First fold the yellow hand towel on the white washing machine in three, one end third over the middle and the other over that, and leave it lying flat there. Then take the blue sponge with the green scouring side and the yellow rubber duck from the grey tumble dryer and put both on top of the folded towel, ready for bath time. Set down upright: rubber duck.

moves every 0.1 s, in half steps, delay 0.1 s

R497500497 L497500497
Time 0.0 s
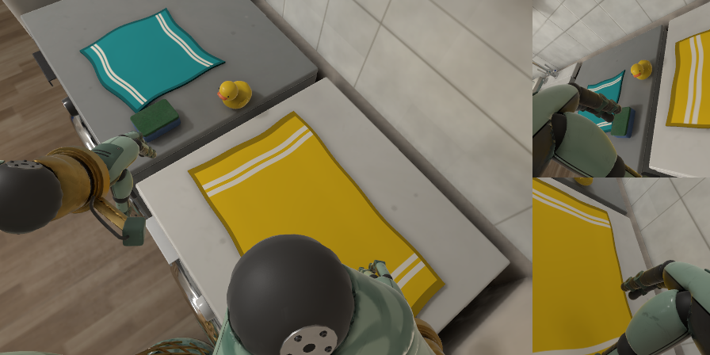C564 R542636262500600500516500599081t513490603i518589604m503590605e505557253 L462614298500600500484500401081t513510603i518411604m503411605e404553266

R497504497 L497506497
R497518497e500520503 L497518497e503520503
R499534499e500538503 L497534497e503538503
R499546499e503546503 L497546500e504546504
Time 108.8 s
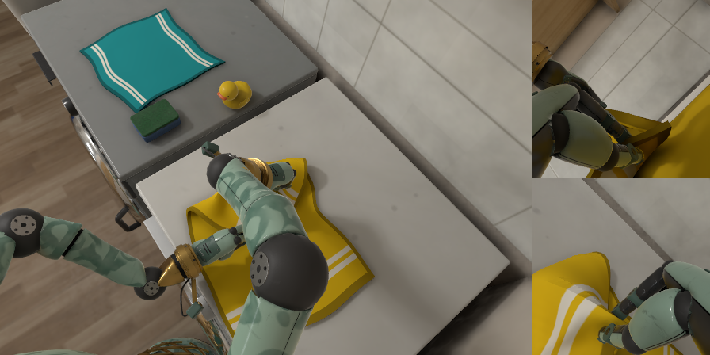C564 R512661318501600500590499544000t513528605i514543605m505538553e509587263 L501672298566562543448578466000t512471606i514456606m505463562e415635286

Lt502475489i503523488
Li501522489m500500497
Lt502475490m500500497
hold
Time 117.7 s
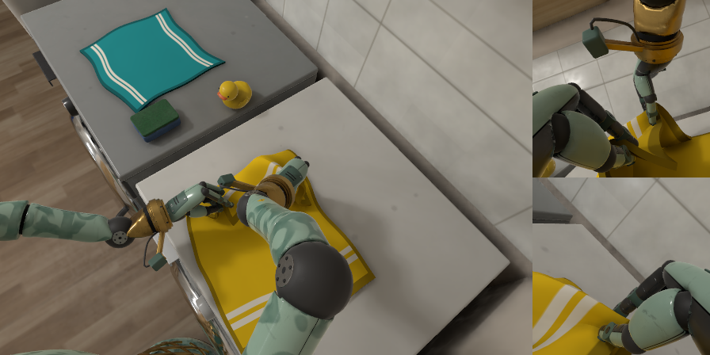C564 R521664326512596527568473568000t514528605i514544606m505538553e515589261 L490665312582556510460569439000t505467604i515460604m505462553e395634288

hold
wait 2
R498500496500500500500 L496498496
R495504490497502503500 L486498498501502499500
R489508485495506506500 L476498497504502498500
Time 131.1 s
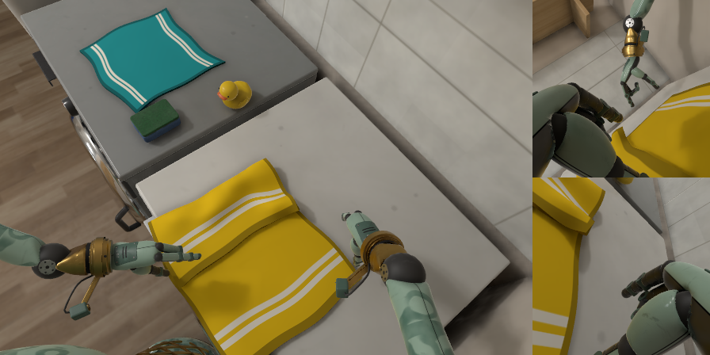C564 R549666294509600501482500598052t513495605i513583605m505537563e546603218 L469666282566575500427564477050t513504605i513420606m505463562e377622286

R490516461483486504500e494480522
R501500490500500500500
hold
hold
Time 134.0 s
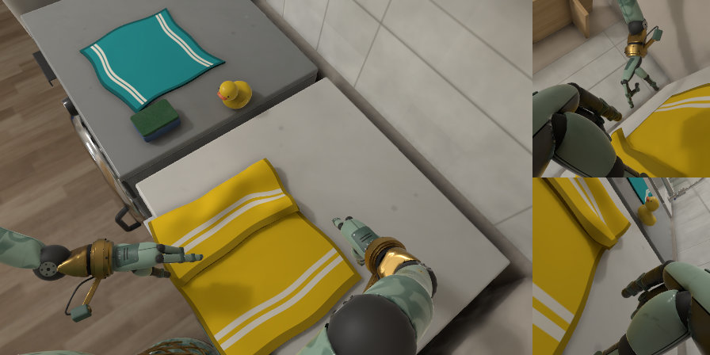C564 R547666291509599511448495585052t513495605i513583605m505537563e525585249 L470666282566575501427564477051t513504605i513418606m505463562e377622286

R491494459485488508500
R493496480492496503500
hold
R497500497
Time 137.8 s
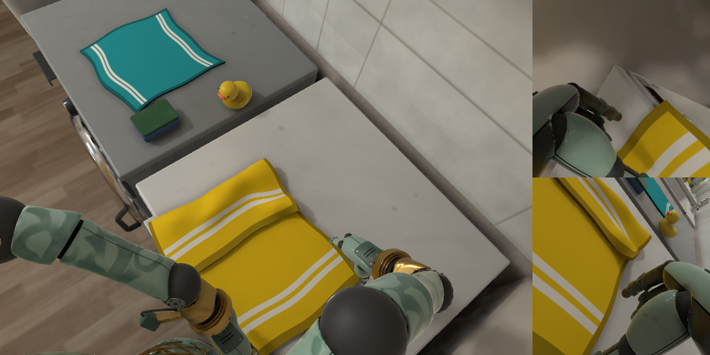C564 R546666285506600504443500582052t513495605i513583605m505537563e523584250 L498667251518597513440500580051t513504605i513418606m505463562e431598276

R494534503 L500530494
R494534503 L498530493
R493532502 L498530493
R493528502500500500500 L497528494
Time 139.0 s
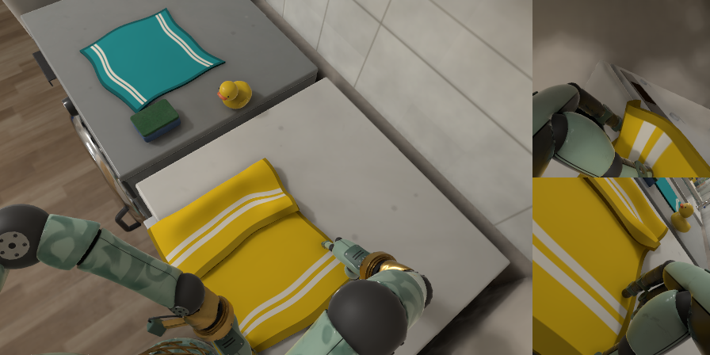C564 R545677287505600504442500582053t513495604i512583605m505537563e527592253 L498676250518597513440501580025t512487606i513437608m505463558e434605276

R497504497t500502500 Lt501484496i501512495m500500497
Lt501487497
R499504499i501500500 L499506499t501488498i500509497m500500498
R499506499 Lt501492500i500505500
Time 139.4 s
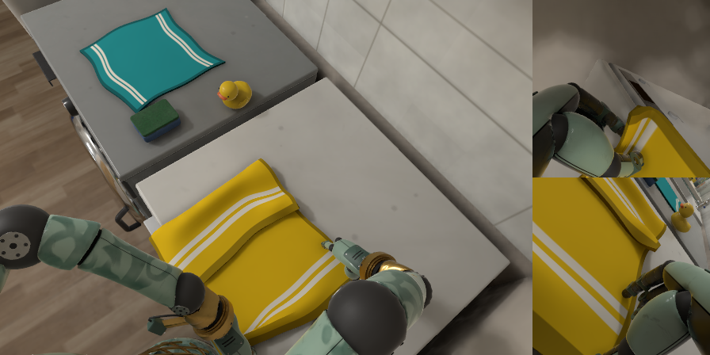C564 R545677287505600504442499582053t513495604i512583605m505537563e527592253 L498677250518597513440500580006t512474604i514448604m505463555e434606276

Lt501494500m500500501
Rt500503501 Lt502496500i500503500m500500502
Li500502500m500500503
Lm500500503
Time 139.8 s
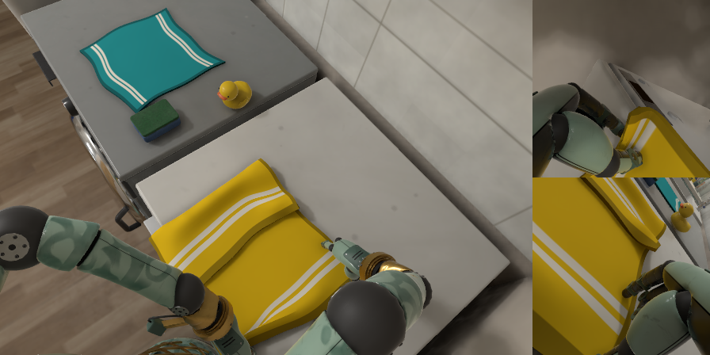C564 R545677287505600505442499582053t513495604i512583605m505537563e527592253 L498677250518597513440500580004t511472605i513449605m505463556e434606276

Lt502497500i500501500m500500503
Rt500505500i501497500 Lt502496499i501502499
R499504499t500506500i501494500 Lt503486496i502512496
R497504500 Lt504473488i504524489m500500499
Rt500507501i500493501 L497506500t506464480i507533480m500500497
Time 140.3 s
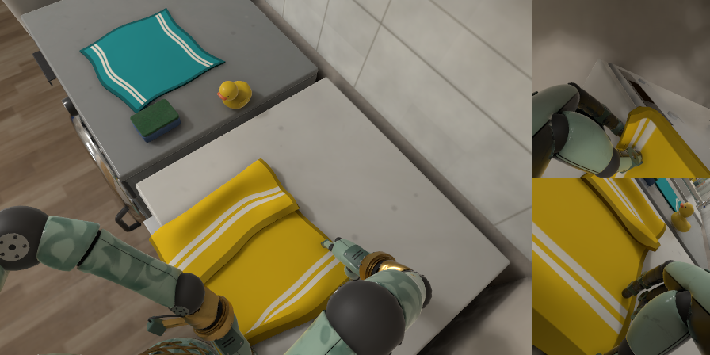C564 R545677287505600504442500582049t513497604i513581605m505537563e527592254 L498677250518597513440500580000t512468604i514451605m505463559e434606276

Rt500508501i500492501
R496504499 L496504502m500500497
L494506503m500500497
R497504500i500495500 Li507531481
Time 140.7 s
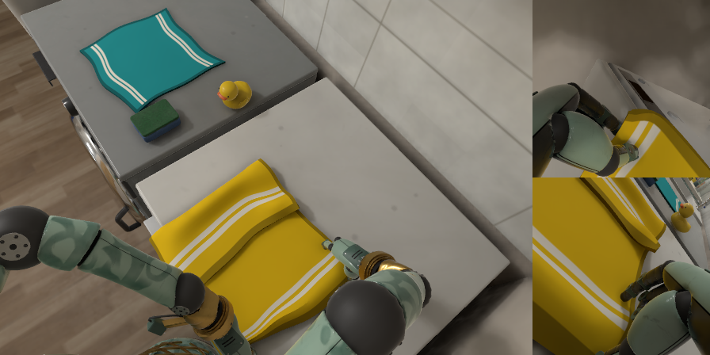C564 R544677287505600504442500582044t512501604i512577605m505537563e527592254 L498677250518597513440500580000t511467603i513452604m506463556e434606277

R497504500i501495500 Lm500500498
L496506502m500499498
R497504500t500499500i500494500
Ri500494500
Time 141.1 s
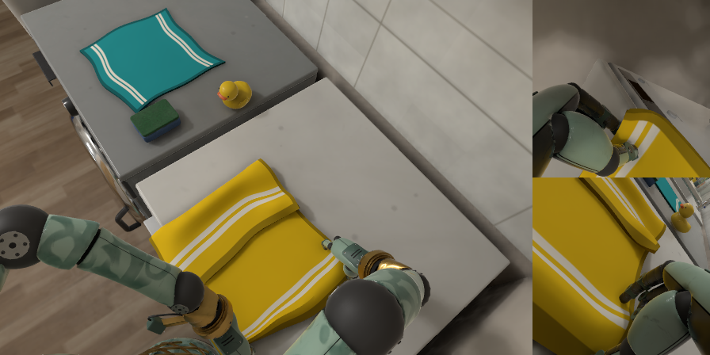C564 R544677287505600504442500582041t512502605i512574605m505537563e527592254 L498677251518597513440501580000t511466603i513452604m506463553e433606277

R497506500
Ri500494500 L497508500
R499504499i501494500
hold
R499504499t501501500i501495500
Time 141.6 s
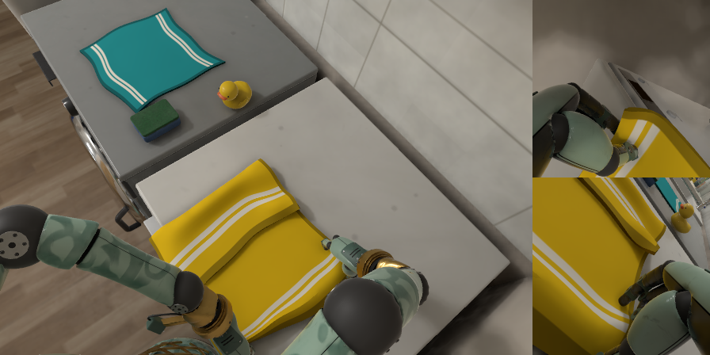C564 R544677288505600504442500582041t512499604i512569605m505537563e526592254 L498677251518597513440501580000t511466603i513452604m506462553e433606277

R497506500i501495500 L497506500
Ri500495500
R499504499i500495500
R499504499
R497504500 L497508500
Ri501495500
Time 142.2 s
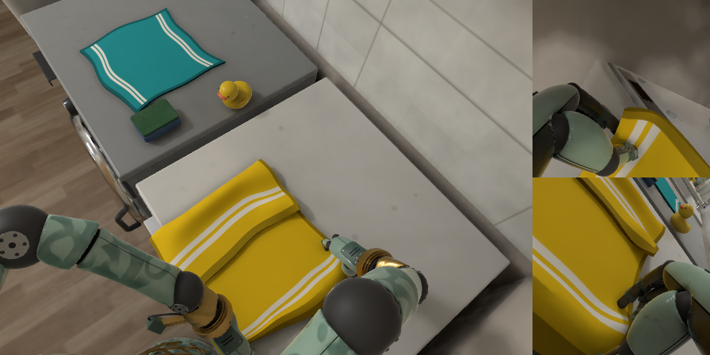C564 R544677288505600504442499582041t513498604i512566605m505537563e526592254 L498677251518597513440501580000t511466603i513452604m506462553e433606277

hold
R499506499i501495500 L497506500
R497506500
hold
R499504499i501496500
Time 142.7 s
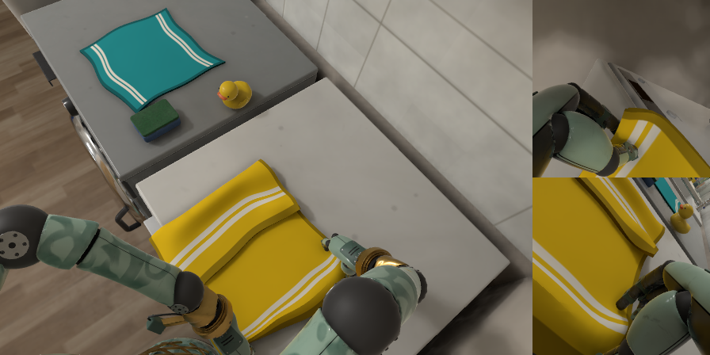C564 R543677289505600505442499582040t513498604i512564605m505537563e526592255 L498677251518597513440501580000t511466603i513452604m506462553e433606277

Ri501496500
Ri500496500
Ri500496500
Ri500496500
Ri501495500
R499504499499500499500t500505501i501498500
R497502500497500497500t500521500i502484496m500500498
R496502502496500496500t501535496i504471489m500500497
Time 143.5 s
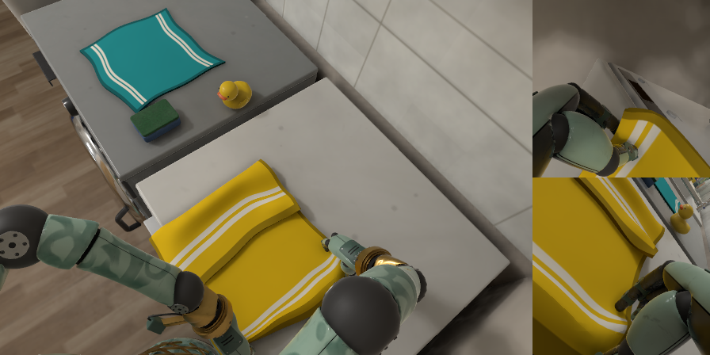C564 R543677289506600504442500582037t513500604i513562605m505537563e525592255 L498677251518597513440501580000t511466603i513452604m506462553e433606277

Rt502541491i505466484
R497502500499500499500t503534489i504473486m500500497
Rt503525490i503481491m500500497
Rt503525489
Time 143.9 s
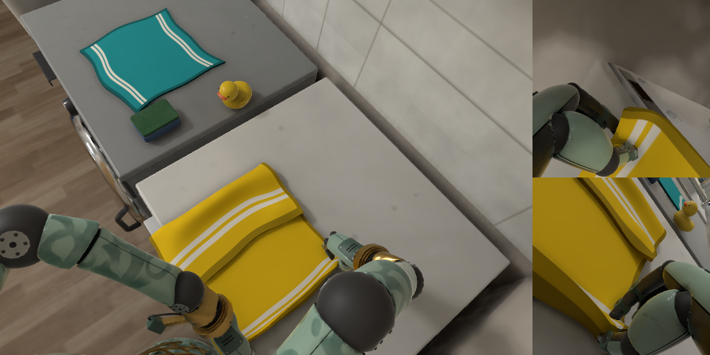C564 R543677289507600502442503582001t513525603i516539599m505537559e524592256 L498677251518597513440501580000t511466603i513452604m506462553e433606277

Rt503527488i504479489m500500497
Rt504530486i505478487 L497508500
Rt504531485i505476485m500500497
R499502499t504533484i506475484
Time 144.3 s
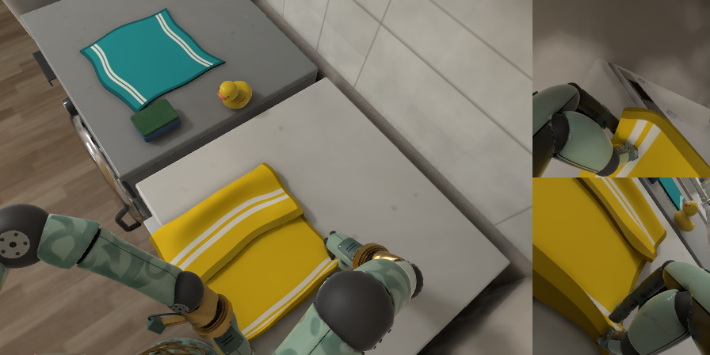C564 R543677289507600502442503582002t513523604i515537601m505537556e524592256 L498677251518597513440501580000t511466603i513452604m506462553e433606277

Rt504535483i506474483m500500498
Rt504537482i506474482m500501498
Rt504539482
Rt504540481i506475480
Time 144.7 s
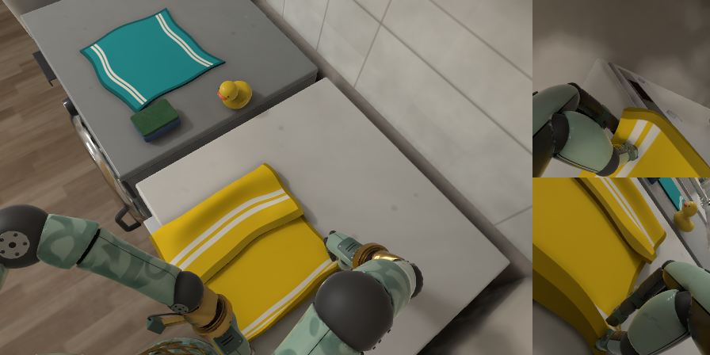C564 R543677289507600502442502582003t513520605i516533602m505537554e524592256 L498677251518597513440501580000t511466603i513452604m506462553e433606277

Rt504541481i506475480
R500502497
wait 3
R493488505499500499500 L492490509499500499500
R486474512498500496500 L485476516
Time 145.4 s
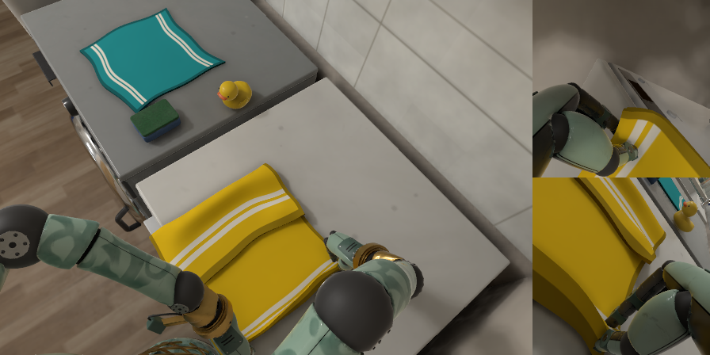C564 R543677289507600502442502582004t513519605i516533602m505538553e524591256 L498677251518597513440501580000t511466603i513452604m506462553e433606277

R482466516498500493500i506475479 L480466519497500497500t507469482
R478464518498500490500 L477462519495500493500
R475468521497500489500 L474466522492500490500i507531481
R473472527495500487500 L473470527490500491500t508468481
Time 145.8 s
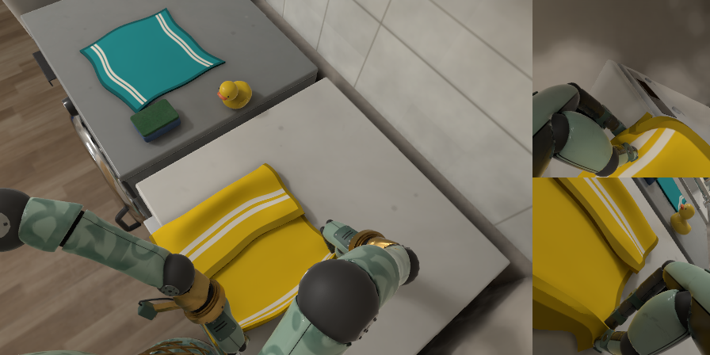C564 R540670293512599500443507582004t513519605i516533602m505538553e517586257 L495671255521597510440504580000t510467603i514453604m506462553e426603281

R472474531494500486500 L473472532488500489500t508468481
R474476531494498486500 L476474532488500489500
R482486519495498490500 L484486518493500493500
L493496505
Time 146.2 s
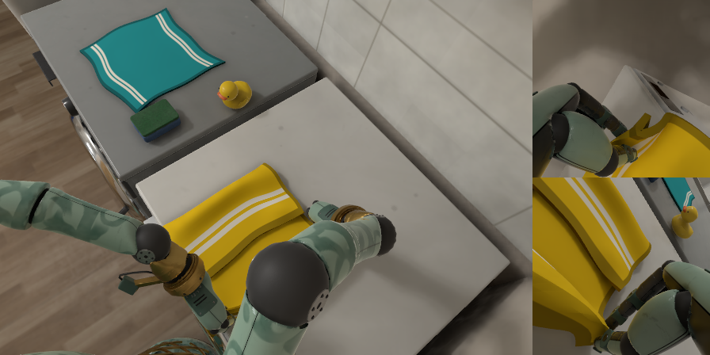C564 R535664301523597495443517581004t513519605i516533602m505538553e505583261 L489664263530596501441517579000t509467603i514454604m506462553e413608287

hold
L500500494
hold
R496498499501500499500
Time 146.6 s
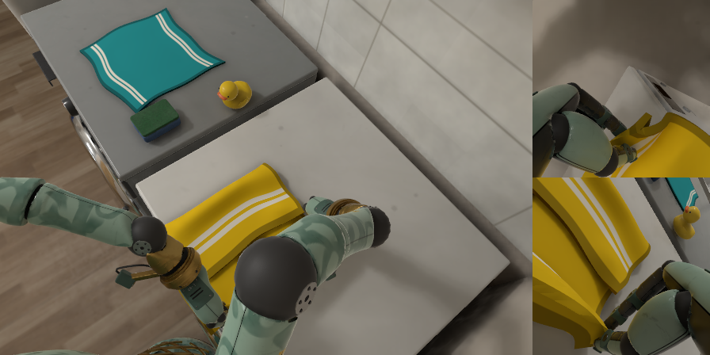C564 R535664301523597495444518581004t513519605i516533602m505538553e505583261 L489664263530595501441517579000t509467603i514454604m506462553e414608287

hold
R496500499 L494500497
hold
L497500497
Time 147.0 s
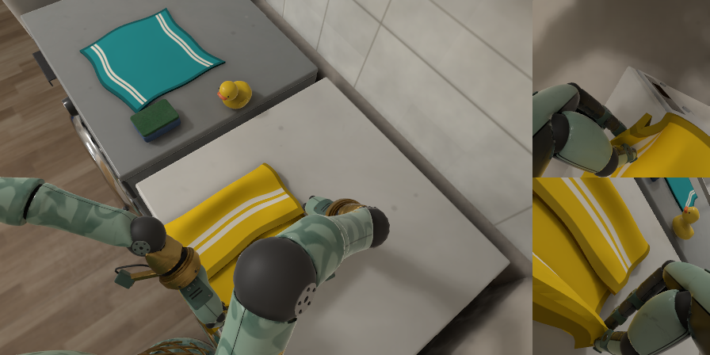C564 R534664301524597496444518581004t513519605i516533602m505538553e505583260 L489664263530595501441517579000t509467603i514454604m506462553e413608287

hold
hold
hold
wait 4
R484494518492498488500 L482494516490500488500
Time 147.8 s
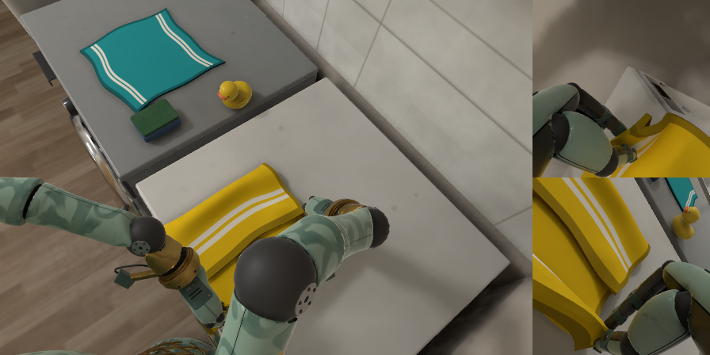C564 R535664301524597496444517581004t513519605i516533602m505538553e505583260 L489664263530595501441517579000t509467603i514454604m506462553e413608287

R468492535488496475500 L468488538478498477500
R457492544487494472500 L458490549475498474500
R458496546487494472500i506475480 L458494549476498473500i507531480
R462504544489494474500e456534522 L462502544475498474500
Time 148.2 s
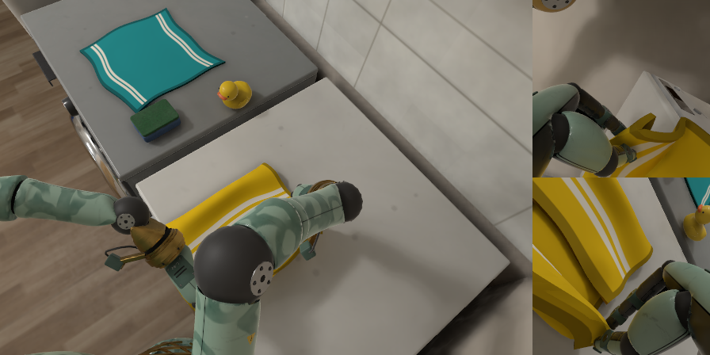C564 R529662309540591488445534577004t513519605i516533601m505538553e489588266 L483661271545589487445539574000t509466603i514454604m506462553e398623290

R466512540491494478500e471534520 L467510543473498476500
R471516538493496480500t505544480i506474479e477540519 L469514540476498476500
R472518537494496483500e481546521 L470518535479498478500
R474518528494496486500e491542519 L474520531482498484500
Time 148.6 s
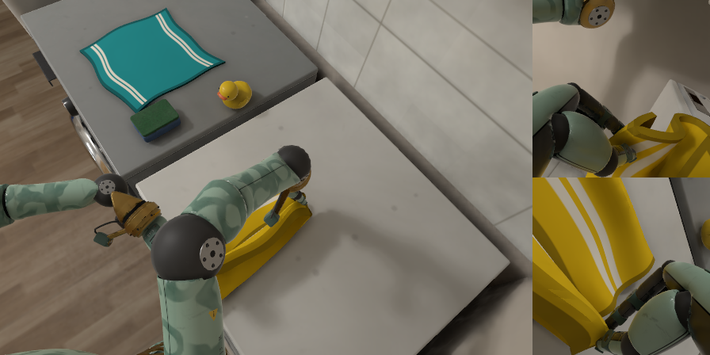C564 R522664317554583484449547572002t511521605i516533602m505538553e484593269 L477662279559576474452559565000t508466603i514454604m506462553e392634288

R480520519495496490500 L478520524488498489500t509468481
R485520516498496493500t507543479i507473478 L485518516491498492500
R488518513 L488518513494498495500
R489518512498498496500 L488518513494500495500
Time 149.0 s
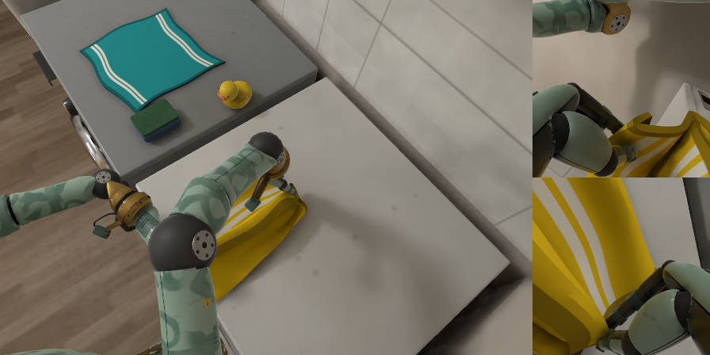C564 R518669324561577482452554569002t511521605i516534602m505538553e481601272 L472667286568566467458571556000t508466603i514454604m506462553e392642285

R489518512498498496500 L489516512494500495500
L495510506
R499502499
L498500496
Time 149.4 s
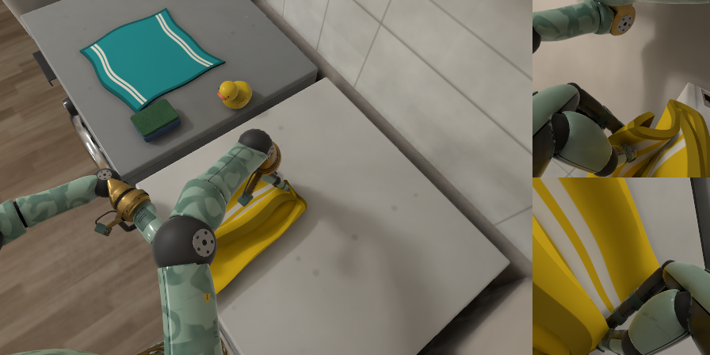C564 R516672326563576482452556568002t511521605i516534602m505538553e481605273 L470670289570562465460574554000t508466603i514454604m506462553e394644285

hold
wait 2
R503500494 L501498496
R503502494 L503498494
hold
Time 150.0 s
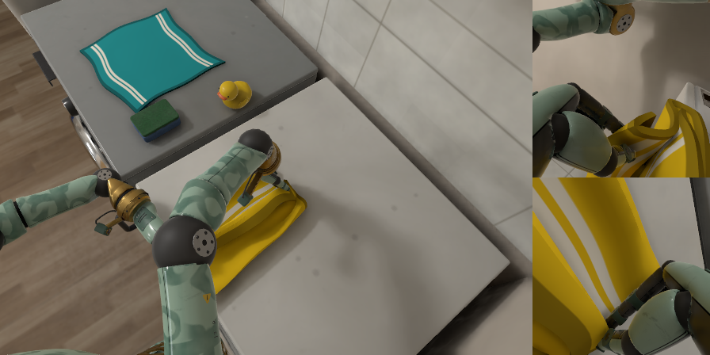C564 R516672326563576482452556568002t511521605i516534602m505538553e481605273 L471670289570563465460574554000t507466603i514455604m506462553e394644285

R501500496
hold
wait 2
R497496500503500503500 L492498503
R493494505506500505500 L484498512
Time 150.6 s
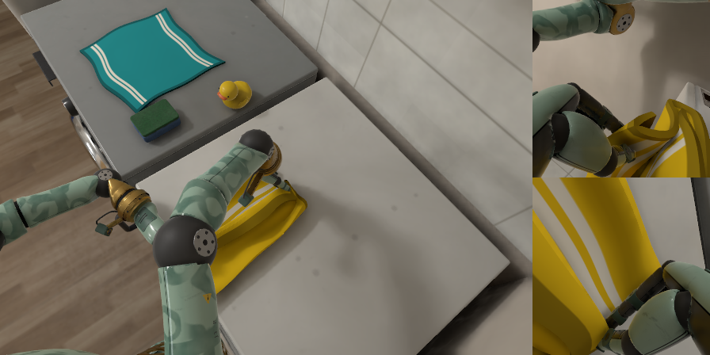C564 R516672326563576482452556568002t511521605i516534602m505538553e481605273 L471670288570563465460574554000t507466603i514455604m506462553e394644285

R490492508507502507500 L482498516
R490494508506502505500 L484498515
R494496503504500504500 L490498508
L496498499
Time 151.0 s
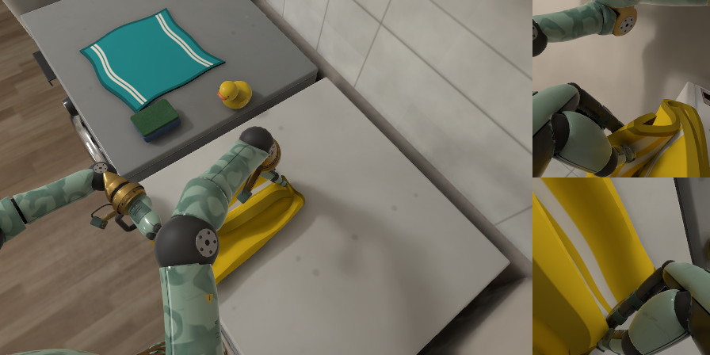C564 R514671329559579484451551571002t511522605i516534602m505538553e482604273 L467670293570563465460574554000t507466603i514455604m506462553e394643285

hold
hold
hold
R501498493503500503500t507540481i506475480 L500498494506498505500t510471484i506527483
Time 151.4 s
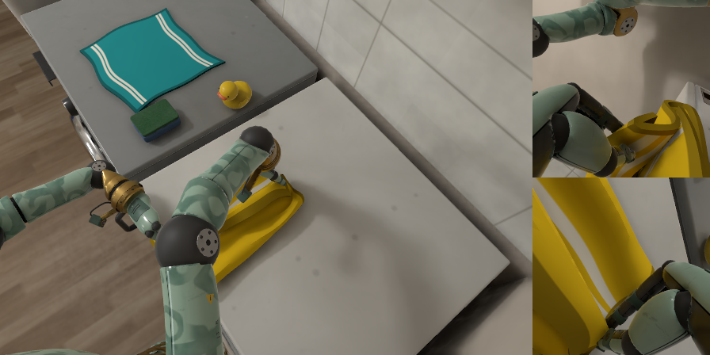C564 R514670329559580485450550571002t511522605i516534602m505538553e482604273 L467670293570563465460574554000t507466603i514455604m506462553e394643285

R502498491506500505500t504523493i502493496m500499503 L500496494512498511500t507489496i502510495m500501502
R502496491509500508500t502495500i498520504m500499507 L500496494515498513500t506518503i499483502m500500505
R501496493509500508500t502481500i497541503m500500507 L500496494516498515500t506532502i499469501m500501508
R501496493509500508500t502476499i498543501m500501506 L500494494516498515500t507535501i498467500m500500507
